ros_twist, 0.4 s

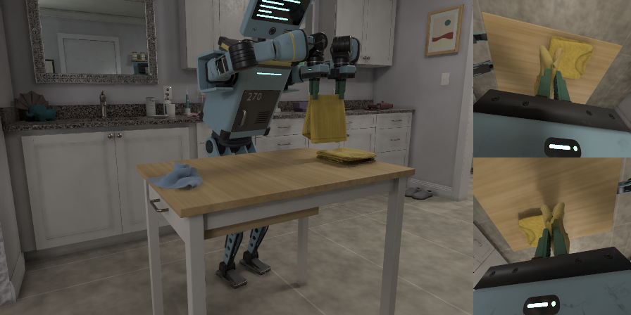R 491 -84 1021, 0 0 -100, -96 26 0, 8. L 527 50 1021, 0 0 -100, 96 -27 0, 8. Base. Camera 1277 -1178 1017, -75 64 -18, 65 76 -1

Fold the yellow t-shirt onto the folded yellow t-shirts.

right_twist: {linear: {x: 0.000, y: 0.000, z: 0.000}, angular: {x: 0.00, y: 0.00, z: 0.00}}
right_gripper: {position: 0.008}
left_twist: {linear: {x: 0.000, y: 0.000, z: 0.000}, angular: {x: 0.00, y: 0.00, z: 0.00}}
left_gripper: {position: 0.008}
cmd_vel: {linear: {x: 0.008, y: 0.014}, angular: {z: 0.019}}
